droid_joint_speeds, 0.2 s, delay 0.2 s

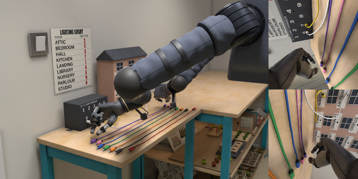R joints 73 32 -116 100 9 -90 58, 559 -241 819, 24 -78 -58, 95 30 0, 6, tips 15 32 124, 16 62 126, 6 43 74, -10 40 66, -21 39 60. L joints 55 40 -91 100 1 -99 48, 534 309 821, 3 82 -57, -100 4 1, 6, tips 15 -32 124, 16 -62 125, 7 -44 74, -10 -41 66, -21 -39 59. Torso joints 702. Base. Camera -183 1057 1199, 57 -79 -21, -81 -58 -1

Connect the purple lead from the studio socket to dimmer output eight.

[-0.03, -0.01, 0.01, -0.04, 0.01, -0.02, 0.02, 0.94, 0.000, 0.000, 0.000, 0.000, 0.000, 0.000, 0.000, 0.000, 0.000, 0.000, 0.000, 0.000, 0.000, 0.000, 0.000, -0.02, -0.06, 0.04, -0.09, 0.04, -0.07, 0.03, 0.94, 0.000, 0.000, 0.000, 0.000, 0.000, 0.000, 0.000, 0.000, 0.000, 0.000, 0.000, 0.000, 0.000, 0.000, 0.000, 0.000, 0.000, 0.000, 0.00]
